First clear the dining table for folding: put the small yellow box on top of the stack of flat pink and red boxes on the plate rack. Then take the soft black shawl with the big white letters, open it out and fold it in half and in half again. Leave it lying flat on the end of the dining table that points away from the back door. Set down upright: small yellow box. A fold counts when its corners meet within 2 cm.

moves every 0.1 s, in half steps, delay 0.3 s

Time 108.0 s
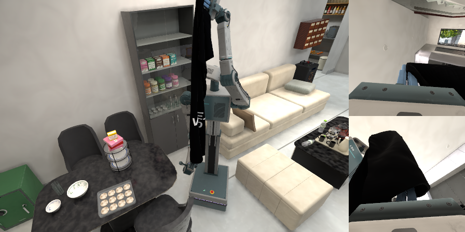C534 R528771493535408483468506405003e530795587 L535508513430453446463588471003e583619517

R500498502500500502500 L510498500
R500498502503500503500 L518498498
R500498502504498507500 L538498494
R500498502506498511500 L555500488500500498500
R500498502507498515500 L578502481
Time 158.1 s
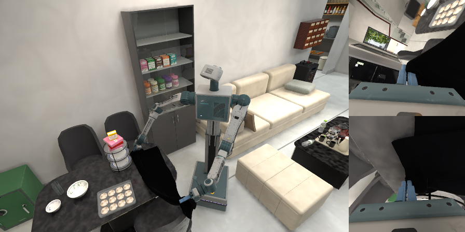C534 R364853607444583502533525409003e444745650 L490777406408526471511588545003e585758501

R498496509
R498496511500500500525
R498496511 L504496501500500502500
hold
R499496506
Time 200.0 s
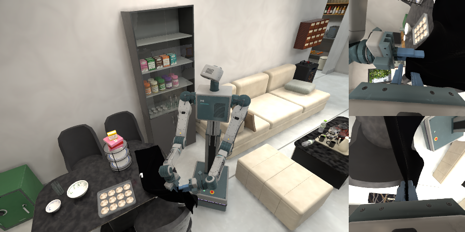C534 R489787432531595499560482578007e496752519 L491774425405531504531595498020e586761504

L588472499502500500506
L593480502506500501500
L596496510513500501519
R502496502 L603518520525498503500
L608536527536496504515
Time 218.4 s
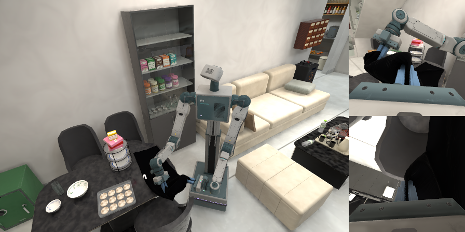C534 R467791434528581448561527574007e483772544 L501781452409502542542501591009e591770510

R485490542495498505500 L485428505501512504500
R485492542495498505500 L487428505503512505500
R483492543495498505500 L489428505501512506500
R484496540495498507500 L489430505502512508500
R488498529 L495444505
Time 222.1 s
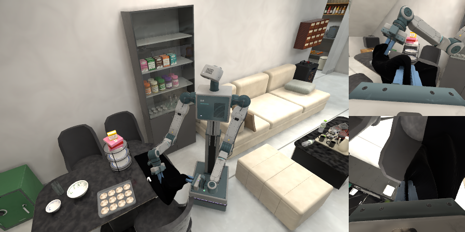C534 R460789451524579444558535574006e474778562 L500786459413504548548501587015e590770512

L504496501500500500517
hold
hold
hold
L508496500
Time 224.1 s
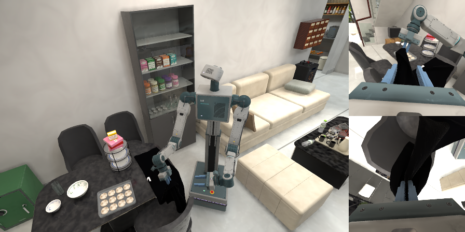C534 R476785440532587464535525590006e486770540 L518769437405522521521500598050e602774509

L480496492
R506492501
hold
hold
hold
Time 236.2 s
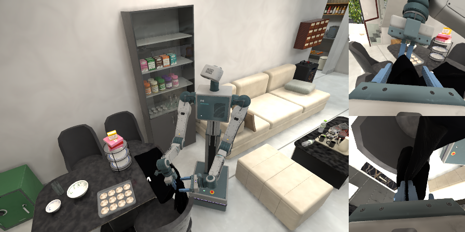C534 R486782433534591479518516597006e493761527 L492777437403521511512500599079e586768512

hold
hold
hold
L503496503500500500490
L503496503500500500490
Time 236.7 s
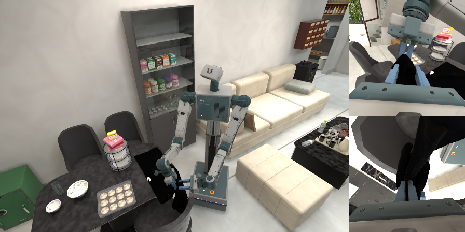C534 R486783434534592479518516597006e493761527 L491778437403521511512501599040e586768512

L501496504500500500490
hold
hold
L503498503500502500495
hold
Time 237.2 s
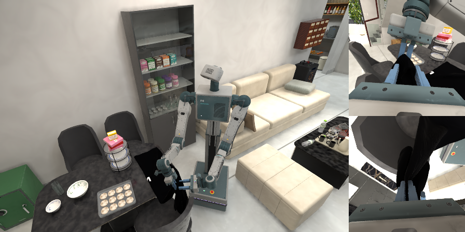C534 R486782434534592479518516597006e493761527 L491778437403521511512501599039e586768512

hold
hold
hold
L501496504500500500490
L501496504500500500490
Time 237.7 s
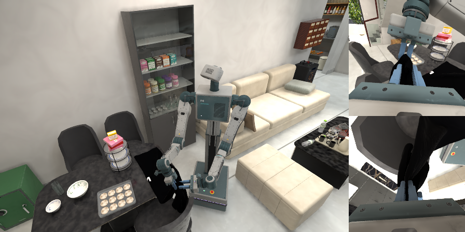C534 R486783434534592479518516597007e493761527 L491778437403521512512501599026e586768512

L501496504500500500496
hold
hold
hold
L501498504502500500493
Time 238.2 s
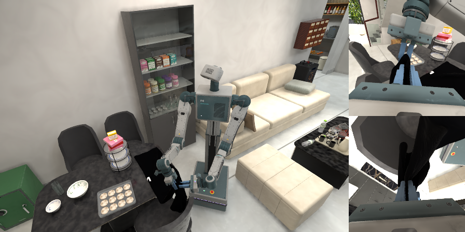C534 R486783434534592479518516597007e493761527 L491778437403521511512501599014e586768512

L501498504502500500493
hold
hold
hold
hold
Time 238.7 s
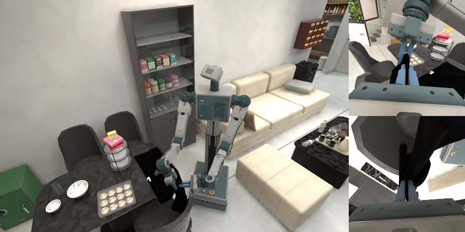C534 R486782434534592479518516597007e493761527 L491778437403521511512500599006e586768512

hold
hold
hold
hold
hold
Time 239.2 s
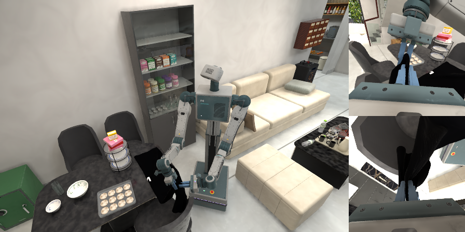C534 R486782434534592479518516597007e493761527 L491778437403521511512500599006e586768512

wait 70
R502496502500500500504
hold
hold
hold
hold
hold
R504496501500500498511 L502496502
hold
R503496503500500500510
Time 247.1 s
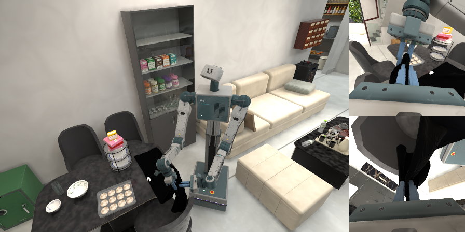C534 R486782434534592479518516597011e493761527 L491778437403521511512500599006e586768512

R503496503
hold
hold
R503494503
R495476507
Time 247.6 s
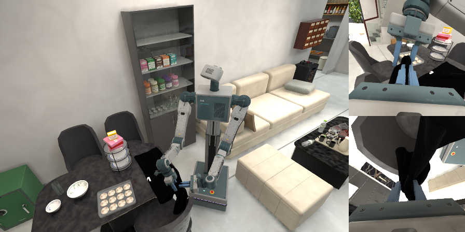C534 R486782434534592479518516597032e493761527 L491778437403521512512500599006e586768512

R488458511500500500504
R483442514
R478444519498500500513
R466470530490492508500
R452504541482484518500
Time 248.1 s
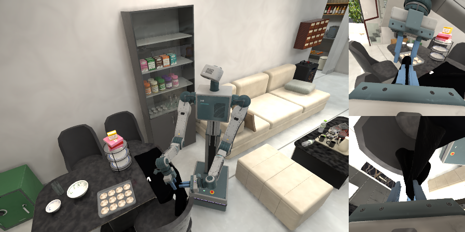C534 R485778434534592479518516597032e492761527 L491778437403521512512500599006e586768512

R446528553477478526500
R447532557475476528500
R449530558478476529500
R454528559478474531500
R458526560481474533500
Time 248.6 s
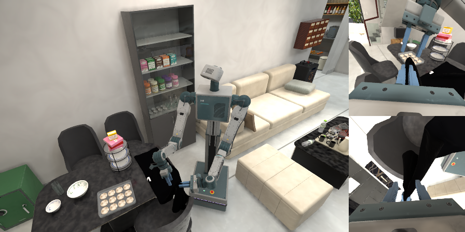C534 R477776441528592473509526596045e487765533 L491778437403521512512500599006e586768512

R460526562483474533500
R463524563485474534500
R465524563487472534500
R467524565489472535500
R471524566491472535500
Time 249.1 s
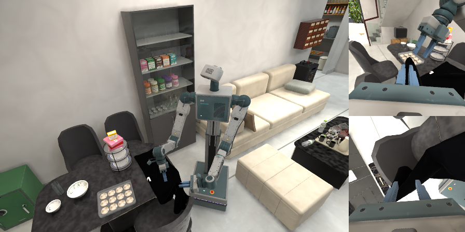C534 R465783455512591461480541589045e483776550 L491778437403521512512500599006e586768512

R473522565493472534500
R477522564495472534500
R477522564498472535500
R479522564498470535500
R481522564499470535500
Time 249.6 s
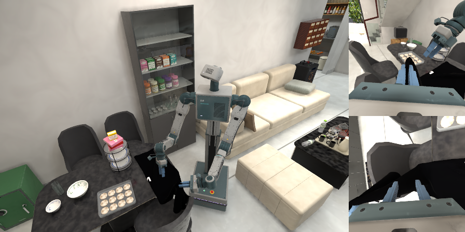C534 R457789468497589455452539579045e479783568 L491778437403521512512500599006e586768512

R483522563501470533500
R485522563503470532500
R487522562505470532500
R489522562507468533500
R491524561509468533500
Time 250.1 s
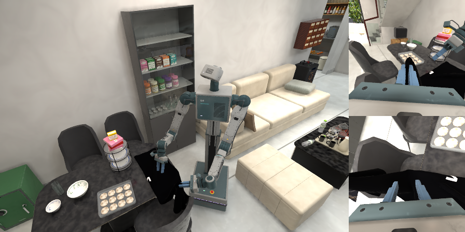C534 R453794482485586452427523564045e476787587 L491778437403521512512500599006e586768511

R493524561511468530500
R493526561512468528500
R491526561512468528500
R492524559514470526500
R497516542510478518500
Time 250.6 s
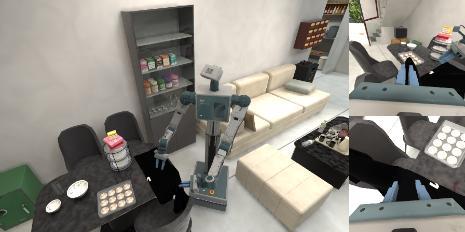C534 R450800495476584452411501545045e474787604 L491778437403521512512500599006e586768511

hold
hold
hold
hold
hold
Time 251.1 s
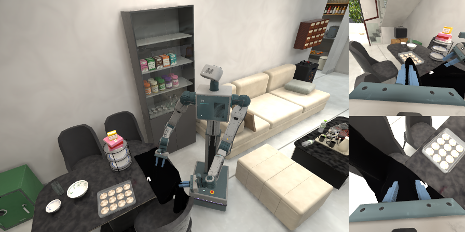C534 R448804504472584453405485529045e472784616 L491778437403521512512500599006e586767511

R499508523506490509500
R495518544512478518500
R494528559518468525500
R493528563520466524500
R493530563519466522500
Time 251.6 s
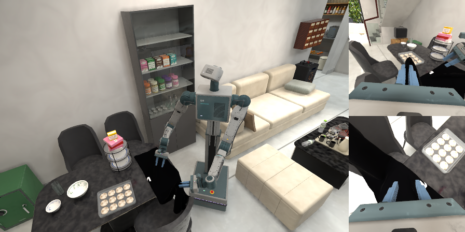C534 R448805506472584454405482526045e472784616 L491778437403521512512500599006e586767511

R493530561521468522500
R493530561521468522500
R491530561523466522500
R489530564525466519500
R489530564525466519500
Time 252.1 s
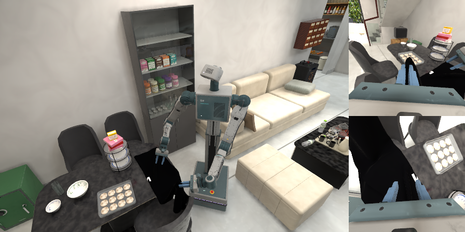C534 R446812519467585459407463497045e469780630 L491778437403521512512500599006e586767511

R487532564526468517500
R487530564526468517500
R486530565526468517500
R484528565526466517500
R482530567528466514500
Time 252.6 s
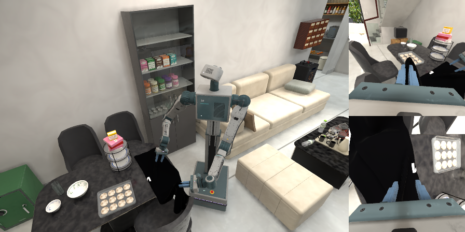C534 R443820532464587466418454467045e466773640 L491778437403521512512500599006e586767511

R480528568528466514500
R478528568527468512500
R476524569527468512500
R474524567529468512500
R472522570531468512500
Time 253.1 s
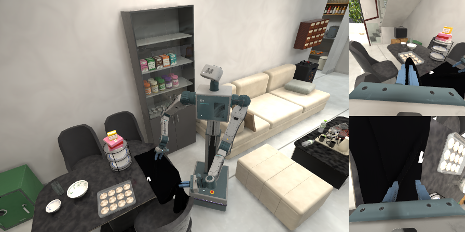C534 R438827546462589475436455438045e462765649 L491778437403521512512500599006e586767511

R470522570531468512500
R468518570531468510500
R466518571531468510500
R462516570531468510500
R462514570531468510500
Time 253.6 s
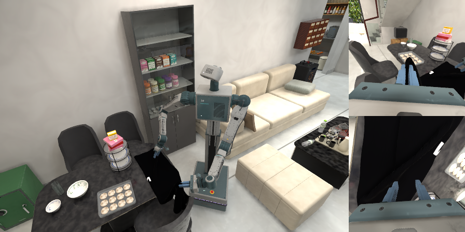C534 R433832560459590484455465418045e457756655 L491778437403521512512500599006e586767511

R458512571530468508500
R458508571532470507500
R456506569532470507500
R453504568532470507500
R451502568532468507500
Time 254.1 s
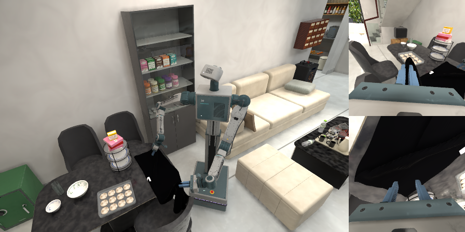C534 R423837576455589495481486403045e451746658 L491778437403521512512500599006e586767511

R451498568532470505500
R449494566534470505500
R449492565534470505500
R446490563534470505500
R446488563533470503500
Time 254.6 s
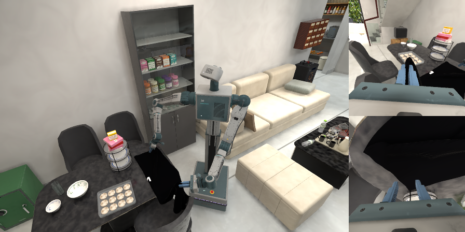C534 R412838591450587506505510401045e444735659 L491778437403521512512500599006e586767511

R449486556531472503500
R465488538523480501500
R484492520
R497494507
hold
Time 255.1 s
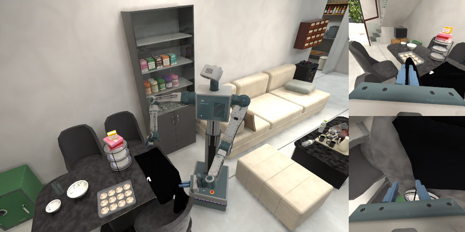C534 R400836604446583515526534410045e437725656 L491778437403521512512500599006e586767511

hold
R515510505494496491500
R527522510488494482503
R538532514484490473500
R540532514481490471504
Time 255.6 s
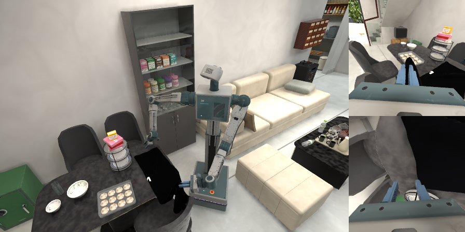C534 R399836605445582517528537411045e436723656 L491778437403521512512500599006e586767511

R540532514481490469500
R539532512481490471505
R541530511483490471500
R540528514484490473500
R529518510487494480500
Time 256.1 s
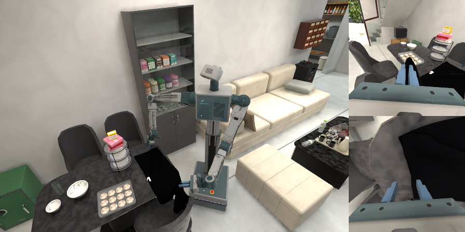C534 R406843608462593503540519410050e434717655 L491778437403521512512500599006e586767511

hold
hold
hold
hold
R504510501492498490497
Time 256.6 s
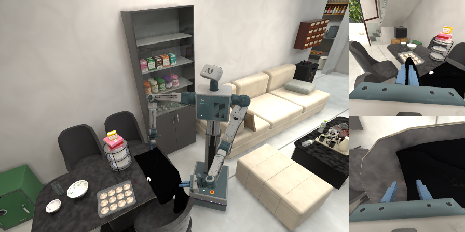C534 R412849609477597492546504411050e436717658 L491778437403521512512500599006e586767511

R504522501484496481500
R504530501479496478500
R502528498480498482500
R502526498
R502522498493498495500
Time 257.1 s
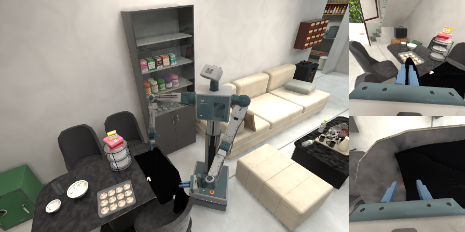C534 R412851610484598487547496412050e437718659 L491778437403521512512500599006e586767511

R502520500
R502518502
R504512499
hold
R502498502
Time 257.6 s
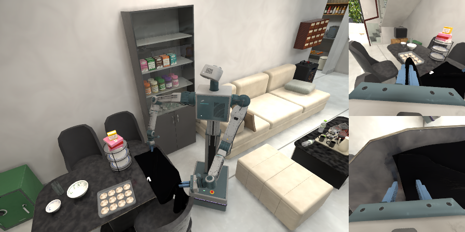C534 R412857609491597480548486413047e443727662 L491778437403521511512500599006e586767511

hold
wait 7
R502500502500500500494
R502500502500500500487
R502500502
hold
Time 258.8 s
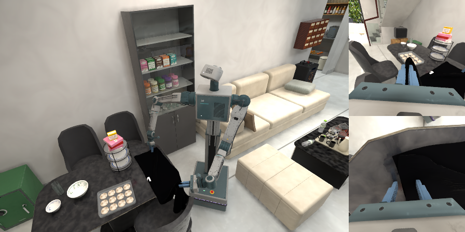C534 R412859609491597480548486413047e445730663 L491778437403521512512500599006e586767511

hold
R502500502500500500497
hold
hold
hold
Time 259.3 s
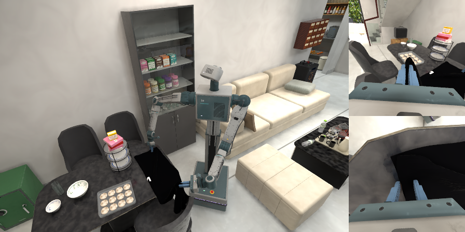C534 R412859609491597480548486413031e445730663 L491778437403521511512500599006e586767511

R502498502500500502495
hold
hold
hold
hold
R502500502500500500492
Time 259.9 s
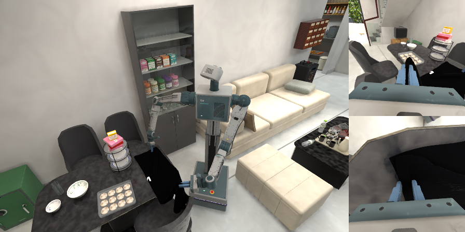C534 R412859609491597479548486413026e445730663 L491778437403521512512500599006e586767511

hold
hold
hold
hold
R501500504500500500494
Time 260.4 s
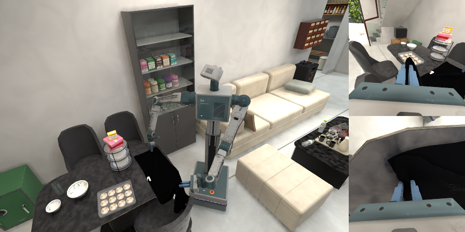C534 R412859609490597479548486413019e445730663 L491778437403521512512500599006e586767511

hold
hold
hold
hold
R501500504502500502493
hold
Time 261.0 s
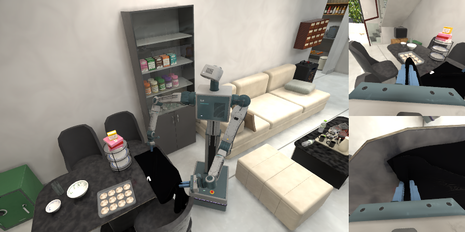C534 R412859609491597479548486413014e445730663 L491778437403521512512500599006e586767511

hold
hold
hold
hold
hold
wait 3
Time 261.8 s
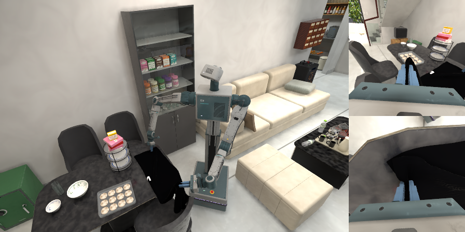C534 R412859609490597480548487413011e445730663 L491778437403521512512500599006e586767511

hold
R499496506503502503500
R494486511508502510500
R491478516512502516500
R490470519514502519500
R493472514512502516500
R498480509508502510500
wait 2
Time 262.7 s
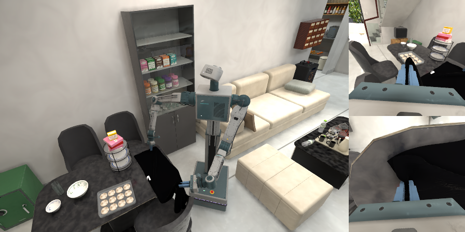C534 R411857611485597484548493412011e443726663 L491778437403521512512500599006e586767511

hold
hold
hold
hold
hold
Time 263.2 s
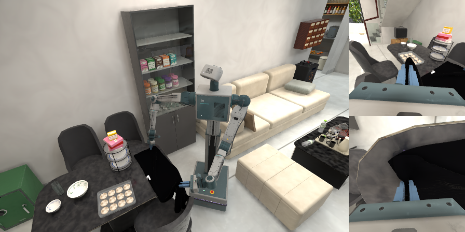C534 R410854612479597489547500412011e441724662 L491778437403521512512500599006e586767511

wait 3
R495498515503500503500 L503498485498496502500
R488498529507502505500 L503498467498492502500
R482496541511502506500 L502500454500490500500
R482496541511502506500 L503500450500488500500
R482496541511502506500 L503502450500488500500
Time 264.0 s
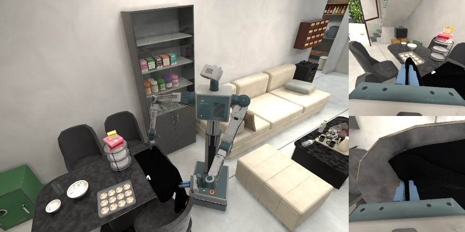C534 R410855613478597490547501412011e441724662 L491778436403521510511501599006e586767511

R482496541511502506500 L503500450500488500500
R483496543511502506500 L503500450500488500500
R483496543511502506500 L504500452500488500500
R482496541511502506500 L503500450500488500500
R484496538511502504500 L504500454500488500500
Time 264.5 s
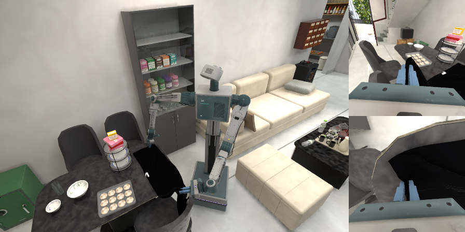C534 R405855622474597498546510412011e441723662 L491779424402521502503501600006e587762504

R488496529509500502500 L503498467
hold
hold
hold
hold
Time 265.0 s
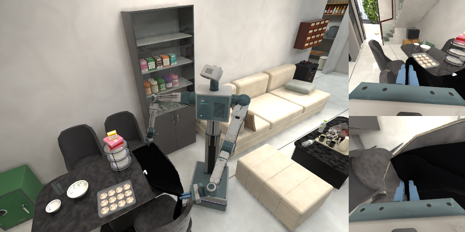C534 R402855629472596505544518412011e441722662 L491780415402521496496500600006e588755497

hold
hold
R504496499
L505494503
hold
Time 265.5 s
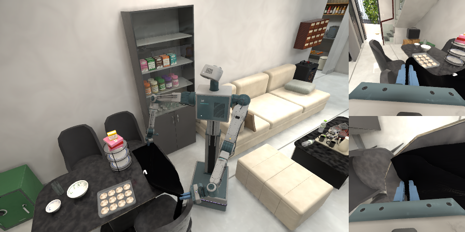C534 R401855629472596506545519412011e441722662 L491780415402521495495500600006e587754496

hold
hold
hold
hold
hold
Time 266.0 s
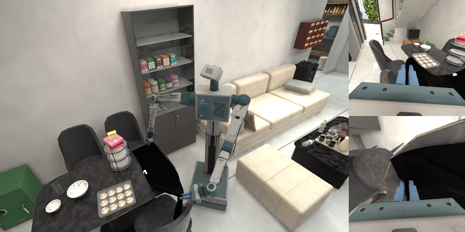C534 R402854629472596506545519412011e441722662 L491780415402521495495500600006e588755496

R499496506 L507494494498496502500
R498496511 L512494487
R497496513 L515494482500494502500
R497496515 L514494481500494500500
R497496515 L514494481500494500500
R496496517 L514494481500494500500
R496496517 L514492481500494500500
R497496515 L515492482500494500500
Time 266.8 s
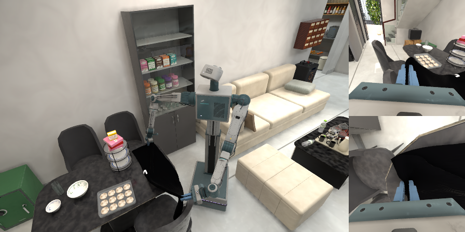C534 R401855630472596506545518412011e441721662 L492780412402521493493500600006e588754495

L512494487
R501496506
L506496499500498502500
L504494501
hold
